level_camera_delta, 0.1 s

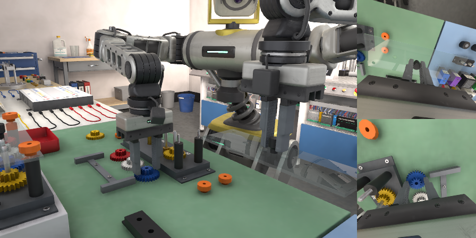R -71 260 579, 0 100 0, -81 0 -59, 38. L 150 150 424, 0 100 0, 58 0 -81, 17. Base. Camera 285, 0 26 97, 100 0 0

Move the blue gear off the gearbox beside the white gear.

R502469503499498499500 L500499500500500500483 B500500500
